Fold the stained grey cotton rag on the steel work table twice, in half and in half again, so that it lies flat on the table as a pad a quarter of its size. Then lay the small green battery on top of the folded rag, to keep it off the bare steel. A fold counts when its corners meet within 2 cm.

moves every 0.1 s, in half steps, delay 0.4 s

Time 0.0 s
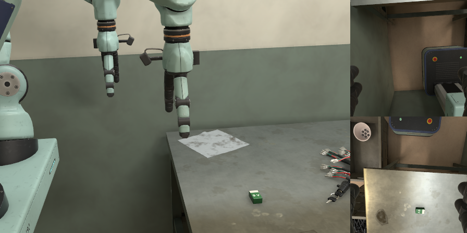C519 R497578477500600500488500599152t500408677i515590678m485590678e436483417 L441584579500600500512500401152t500592677i515409678m485409678e364475558

hold
L517508506500498500500t500496500i500504500m500504500
L546518513500492500500t500493500i500508500m500508500
L571528522500488500500t500490500i500510500m500510500
L587534527500486500500t500490500i500510500m500510500
L591536527500486500500t500491500i500510500m500510500
L593538528501486498500t500493500i500510500m500510500
L595538529503484499500t500494500i500511500m500511500
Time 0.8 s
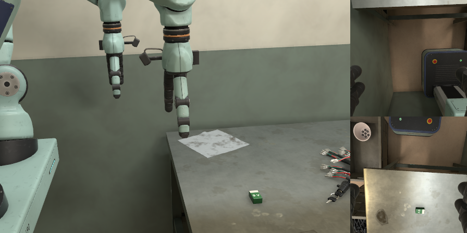C519 R497578477500600500488500599152t500408677i515590678m485590678e436483417 L447586581500600500516500401148t500586677i515416678m485416678e369475561

L595538529501484498500t500494500i500511500m500511500
L595536529501486498500t500493500i500511500m500511500
L595536529502486497500t500493500i500511500m500511500
L595536529502484497500t500492500i500504500m500504500
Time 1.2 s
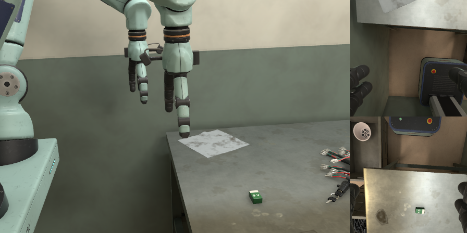C519 R497578477500600500488500599152t500408677i515590678m485590678e436483417 L466594588499600500526500403124t500575677i515429678m485429678e388481571

L595538529503484499500t500492500i500504500m500504500
L595538529503484499500t500491500
L595536529502486497500t500499500i500504500m500504500e578566514
L592536530502486497500t500489500i500513499m500513499e574570512
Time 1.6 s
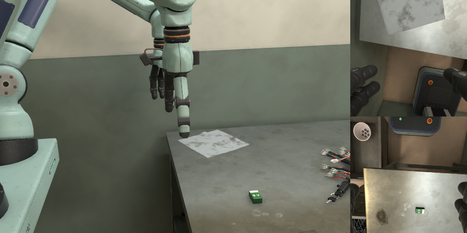C519 R497578477500600500488500599152t500408677i515590678m485590678e436483417 L486602594499600500537500407103t500567677i515442678m485442678e407490579

L590536529501484498500t500500499i500501500m500501500
L585532525501486498500
L573528523501488498500t500502499i500494500m500494500
L547518514
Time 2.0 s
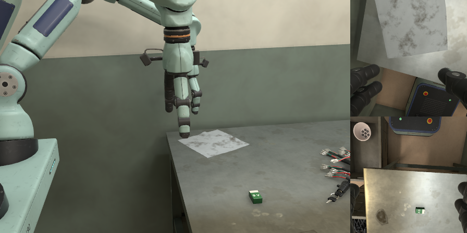C519 R497578477500600500488500599152t500408677i515590678m485590678e436484417 L506610600499600500547501412092t500560677i515445678m485445678e425504582

L520506505t500499500
L503498502
hold
hold
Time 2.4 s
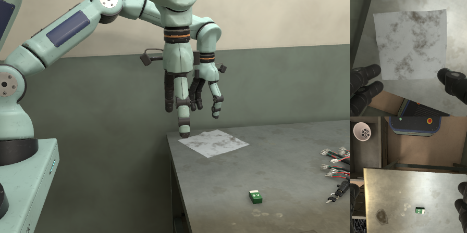C519 R497578477500600500488500599152t500408677i515590678m485590678e436484417 L523617606498600500555501417090t500558676i515446678m485446678e441520582

L504522500
L510546499
L514566499
L516572500
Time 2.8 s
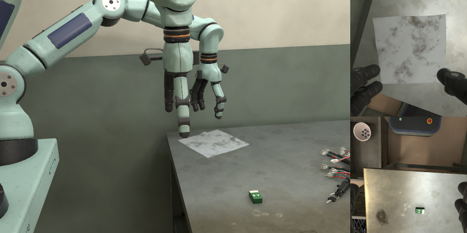C519 R497578477500600500488500599152t500408677i515590678m485590678e436484417 L524617606499600501555501417090t500557676i515445678m485445678e443522582

L513572501501502498500
L512570500
L510560499501502498500
L507550500e509532508
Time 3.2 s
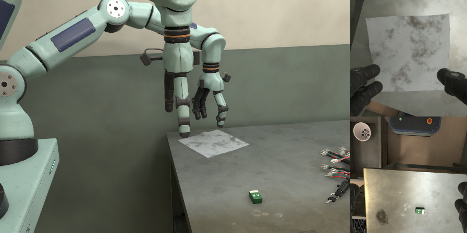C519 R497578477500600500488500599152t500408677i515590678m485590678e436484417 L526627606499600500555501417090t500557676i515445678m485445678e445527582

L503538499e506522506
L500528500e504516505
L500514500e501508503
Le498502503
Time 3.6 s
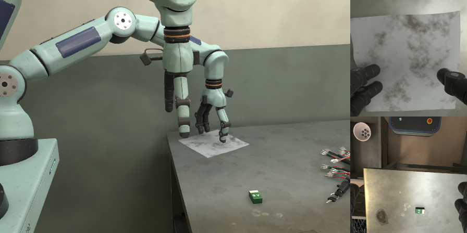C519 R497578477500600500488500599152t500408677i515590678m485590678e436484417 L528641606499600501554501416090t500557676i515445678m485445678e450536583

hold
hold
hold
R510514515500494500500t500503500i500497500m500497500 L498504485500498500500t500499501
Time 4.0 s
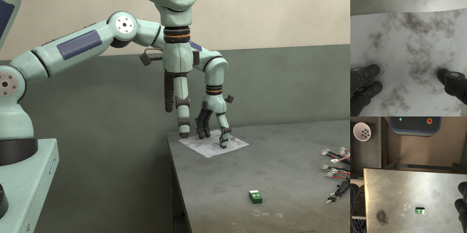C519 R497578477500600500488500599152t500408677i515590678m485590678e436484417 L529645606500600501554501416090t500557676i515445678m485445678e451540584

R518528532501486498500t500507500i500493500m500493500 L498504468500494500500m500499501
R526542546501478498500t500510500i500491500m500491500 L498504450499492502500i500499501
R531548556503474499500t500510500i500490500m500490500 L496506437499490502500
R537558567504470498500t500509500i500490500m500490500 L495506422500488500500m500501500
R541562571505468496500t500507500i500490500m500490500 L495506415500486500500i500501500
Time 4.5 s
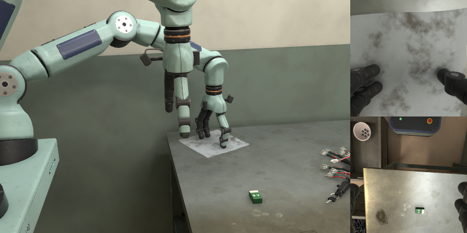C519 R498579478500600500487500599152t500409677i515589678m485589678e437484418 L528645605500600501555501416090t500557676i515445678m485445678e451539584

R542566574505466496500t500506499i500490499m500490499 L495506408499486502500t500498500
R542566574504466498500t500506499i500490499m500490499 L494506405499484502500t500495500i500504500m500504500e509480466
R543566575505466496500t500506500i500489500m500489500 L494506413499486502500t500492500i500506500m500505500
R543564572505468496500t500507500i500489500m500489500 L493506426499488502500t500495500m500505500
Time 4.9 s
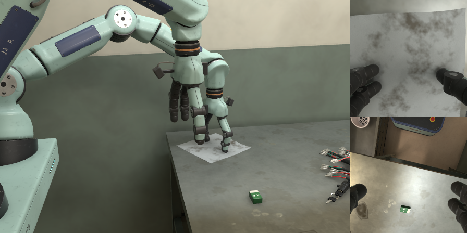C519 R504589490501600501469499595133t500421677i515577679m485577679e447491427 L528645593500600501561501420090t500556677i515443679m485443678e451534579

R539560568505470496500t500508500i500489500m500489500 L495506439499490502500t500497500i500504500m500505500
R536554561503472495500t500509500i500489500m500489500 L496506453499492502500t500498500i500504500m500504500
R530544551503478495500t500509500i500489500m500489500 L496506472
R522534541504482498500t500509500i500488500m500488500
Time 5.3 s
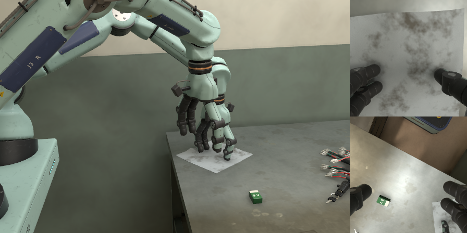C519 R513603506501600504446498584112t500429676i515564678m485564678e458504439 L528645575500600501569501427083t500551677i515446678m485446678e453528572

R513518524t500509500i500488500m500488500 Lt500499500i500502500m500502500
Rt500509500i500488500m500488500
Rt500509500i500488500m500488500
Rt500510500i500495500m500495500
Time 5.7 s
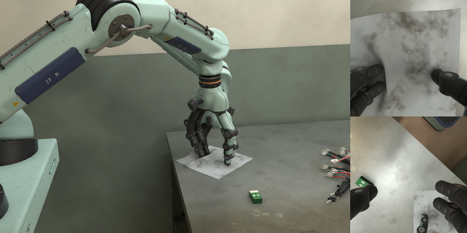C519 R520615519502600506430497572089t500439677i515551678m485551678e465518449 L527645565500600501573501431075t500547677i515450678m485450678e454526567

Rt500511500i500495500m500495500
Rt500511500i500497500m500497500
Rt500507500i500499500m500499500
Rt500508499i500492499m500492499
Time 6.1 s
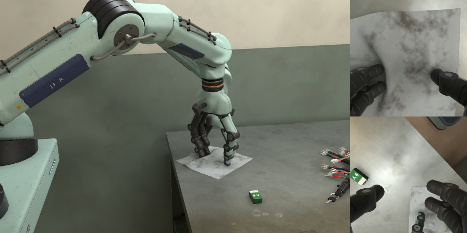C519 R521617522502600507427497569064t500450677i515536678m485536678e466521452 L527645565500600501573501431073t500547677i515451678m485451678e454526567

R500502504t500501500i500499500m500499500 L498498499502500501500t500496500i500505500m500504500
R495504516t500503500 L498474499t500485498i500513499m500512499
R491506530 L504448505502500501500t500474494i500521497m500521497
R488508544 L516430519501500503500t500468490i500526494m500527494
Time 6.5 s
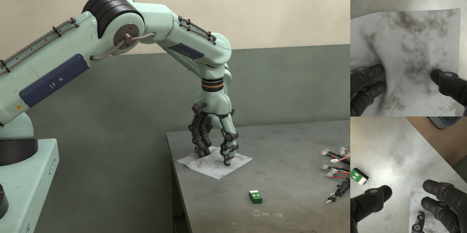C519 R521617522503600507427497569047t500463677i515532678m485532678e466521451 L527645565500600500573501431073t500547677i515451678m485451678e454526567

R486510555t500501500 L529430534501500503500t500504502i500499501m500499501
R484516565 L542442546t500511505i500494503m500493503
R482516573 L546454551t500514506i500494503m500493503
R482516573 L541464548t500497500i500504500m500504500
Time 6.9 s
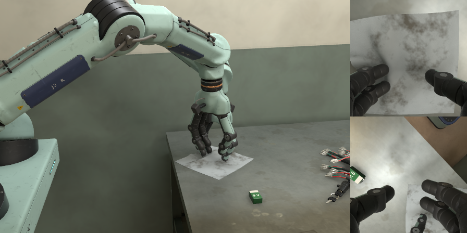C519 R521618525502600507427497569041t500466676i515530678m485530678e466522454 L527640565499600501573502431048t500533675i515463677m485462677e453523566

R483514567 L532472536t500484495i500513497m500513497
R486512559 L517484518t500501500i500501500m500500501
R489508545 Lt500506502i500498501m500499501
R494504522 Li500494502m500496502
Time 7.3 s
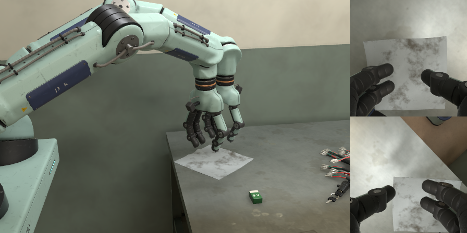C519 R517621538502600507427497569041t500467676i515530678m485530678e464529465 L535627574498600502573503431044t500532676i515466678m485465678e454525566

R499500506
hold
Lt500501500
R500502500 L500502500
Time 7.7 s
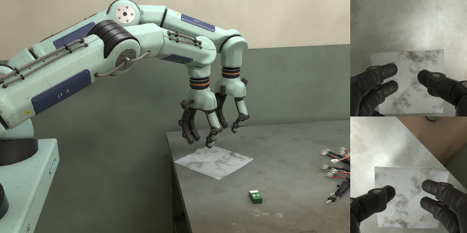C519 R514623551502600507427497569041t500467676i515531678m485531678e460537475 L539624579498600501573503431035t500529675i515472677m485470678e456529566

R499522502499500502500 L499522502
R497546505495500504500 L497546505
R498564508494500506500 L496564507
R498570508494498506500 L496570507
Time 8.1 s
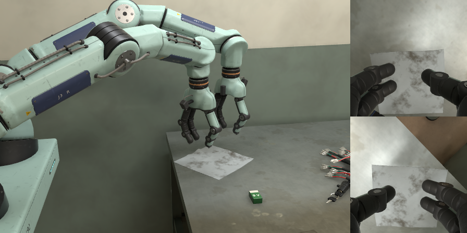C519 R514624551503600507427497569041t500467676i515531678m485531678e460538476 L539624579498600502573503431041t500532677i515469678m485469678e456529566

R497566505495498504500 L495566504
R498556503 L498556503
R501542503 L499542502
R500532500 L500530500
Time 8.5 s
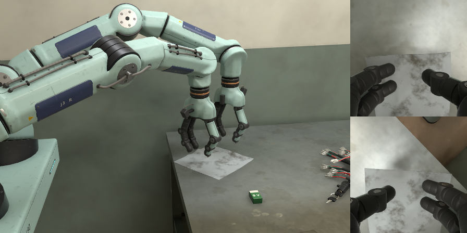C519 R513634553499600504427497569041t500467676i515531678m485531678e460546480 L539634580498600502573503431041t500533677i515469678m485469678e457533567

R500518500 L500516500
hold
hold
Rt500500501i500499500m500499500 Lt500500501i500502500m500502500
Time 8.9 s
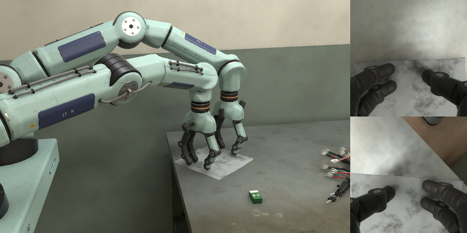C519 R513645553498600502427497568041t500467676i515531678m485531678e460557483 L538645580498600502573503431041t500533677i515469678m485469678e459539568

Rt500504500i500495500m500495500 Lt500496501i500505500m500505500
Rt500507500i500492500m500492500 Lt500493501i500508500m500509500
R499506502t500510500i500490500m500490500 Lt500490500i500510500m500511500
Rt500511500i500490500m500490500 Lt500490500i500506500m500506500
Rt500502499i500498499m500498499 Lt500495500i500505500m500506500
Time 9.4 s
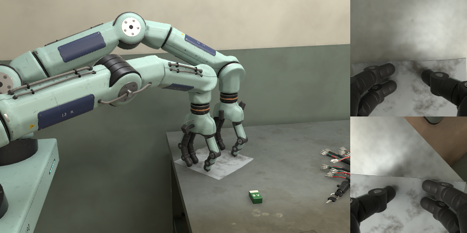C519 R513645553499600502427498568040t500468676i515530678m485530678e460557484 L538645580499600501573502431040t500532676i515469678m485469678e459539568

Rt500505498i500494498m500494498 Lt500501500i500501500m500501500
Rt500508498i500492498m500492498 Lt500498499i500504499m500505499
Lt500493498i500507498m500507498
Rt500505499 Lt500491497i500508497m500508497
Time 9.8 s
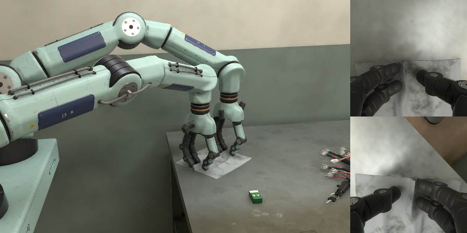C519 R513645553499600502427498568020t500478676i515521678m485521678e460558484 L539645580499600501573502431020t500522676i515479678m485479678e459539568

Rt500503499i500497499m500497499 Li500506498
Rt500502500i500498500m500498500 Lt500496499i500504499m500504499
Rt500500501i500499501m500499501 L500502500t500499500i500502500m500501500
R500502500t500498502i500501501m500501501 Lt500500501i500500501
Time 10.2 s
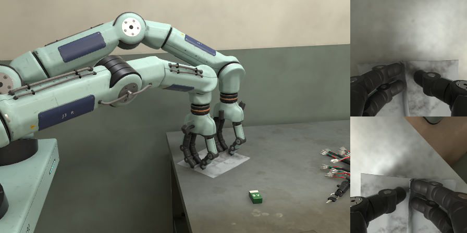C519 R513646553498600502427497568004t500486674i515513676m485513676e460558484 L538645580498600502573502431012t500518675i515483677m485484678e459539568

Ri500501501 Lt500502501m500499501
R500504500t500497502m500501501 L500504500t500503502i500498501m500498501
Ri500502501m500501501 Li500498501m500498501
R501506498m500501501 Lt500504502i500497501m500498501
Rt500497502 Lt500504502m500498501
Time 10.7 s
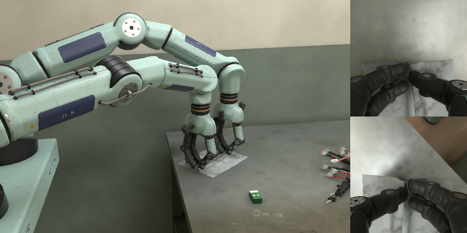C519 R513646553498600502427497568000t500488674i515511676m485511677e460558484 L538646581498600502573503431000t500511674i515489676m485489676e460540568

Li500497501
Rt500496502i500501501m500501501 Lt500504502m500498501
Li500498501
Rt500499501i500499500m500499500 Lt500502501i500500501m500500501
Rt500502499i500497499m500497499 Lt500499500i500503500m500502500
Rt500506498i500494498m500494498 Lt500495498i500505498m500505498
Li500505498
R497498501 L498498499t500496499i500504499m500504499
R496484500t500503499i500497499m500496499 L497482501
R495464501 L495462501
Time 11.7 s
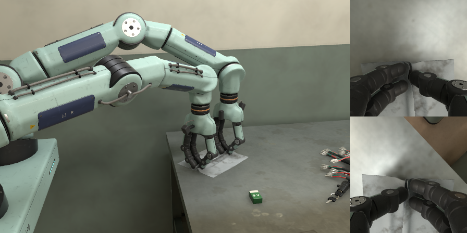C519 R513646553498600502427497568000t500489674i515510676m485510677e460558483 L538646581498600502573503431001t500512674i515488677m485489677e460539568

R495446501t500504499i500496499 L492446502t500497499i500502500m500503499
R487436502 L487438502
R482430503 L485432502m500504499e474454508
R473432502502500497500i500496499m500496498 L475432503t500496499i500502499
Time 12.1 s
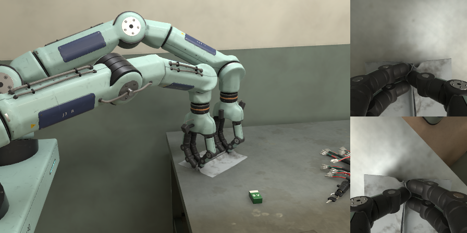C519 R512644553498600502427497568000t500491674i515508676m485508676e460556483 L538644581498600502573503431000t500509674i515491676m485492676e459538568

R466442503505500496500t500505498 L468440506
R465452504505500496500m500495498 L466452505i500503499
R469464505505500496500 L471464506
R482478499504500498500 L484480500m500505498
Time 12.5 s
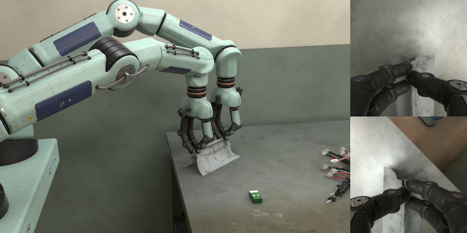C519 R509630554499600503427497568000t500491674i515508676m485508677e459547482 L535630581498600502573502431000t500509674i515492676m485492676e455529569

R505498484 L506498487
R526516472 L526514472
R539524465 L538524464
R544526459 L543528460
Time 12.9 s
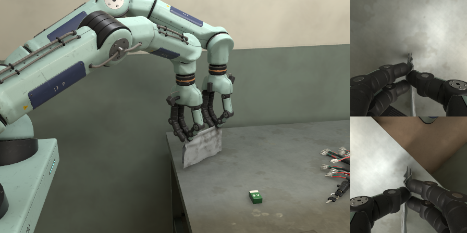C519 R503621555502600506427497568000t500491674i515507677m485508677e456532477 L528621582498600502573502431000t500509674i515492676m485492677e448519570

R546528455 L547530453
R548532452499500502500 L548532452
R548536454496500502500 L548536454
R546540458496500502500 L545540457
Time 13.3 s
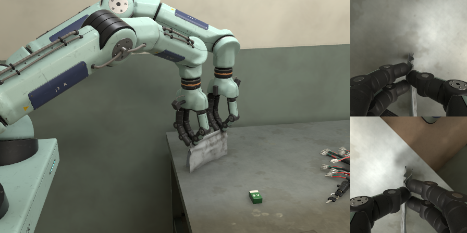C519 R509624549502600507427497568000t500491674i515507677m485508677e459531473 L534624576498600502573503431000t500509674i515492676m485492677e452522567

R543544460496500502500 L543544460
R538546464496500502500 L539544463
R532544470496500502500 L532544470
R523538477496500502500 L523538477
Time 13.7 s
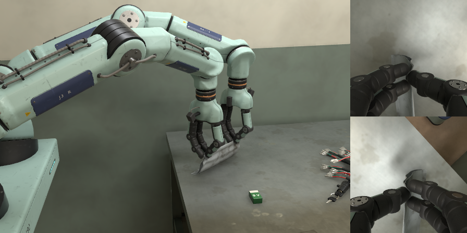C519 R519631539501600505427497568000t500491674i515507677m485508677e465536469 L544631567497600502573503431000t500509674i515492676m485492677e460533560

R519530481 L519530481
R513518487 L514520485
R507508492
hold
